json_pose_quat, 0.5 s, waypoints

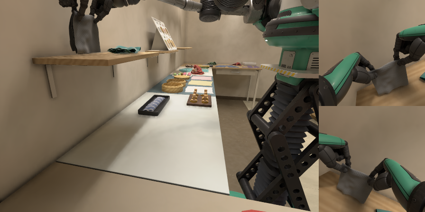R 771 23 503, 48 30 -83, 88 -9 47, 0, tips 14 36 124, 17 52 125, 6 45 63, -10 43 56, -22 42 51. L 786 118 501, 37 -41 -83, -87 16 -47, 0, tips 17 -37 125, 19 -53 126, 6 -45 63, -10 -43 56, -22 -42 51. Base. Camera 426 741 406, 12 -94 -33, -99 -12 0
{"right": {"position": [0.771, 0.023, 0.503], "rotation": [0.063, 0.679, 0.673, 0.288], "gripper": 0.000, "thumb": [0.014, 0.036, 0.124], "index": [0.017, 0.052, 0.125], "middle": [0.006, 0.045, 0.063], "ring": [-0.010, 0.043, 0.056], "little": [-0.022, 0.042, 0.051]}, "left": {"position": [0.786, 0.118, 0.501], "rotation": [0.025, -0.581, 0.761, -0.289], "gripper": 0.000, "thumb": [0.017, -0.037, 0.125], "index": [0.019, -0.053, 0.126], "middle": [0.006, -0.045, 0.063], "ring": [-0.010, -0.043, 0.056], "little": [-0.022, -0.042, 0.051]}, "base": [0.000, 0.000, 0.000]}

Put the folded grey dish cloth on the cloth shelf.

{"right": {"position": [0.685, 0.035, 0.435], "rotation": [0.050, 0.684, 0.673, 0.275], "thumb": [0.016, 0.050, 0.120], "index": [0.019, 0.038, 0.120], "ring": [-0.011, 0.043, 0.056], "little": [-0.021, 0.041, 0.051]}, "left": {"position": [0.699, 0.131, 0.434], "rotation": [0.014, -0.588, 0.760, -0.275], "thumb": [0.016, -0.052, 0.120], "index": [0.019, -0.037, 0.120], "ring": [-0.011, -0.042, 0.056]}}
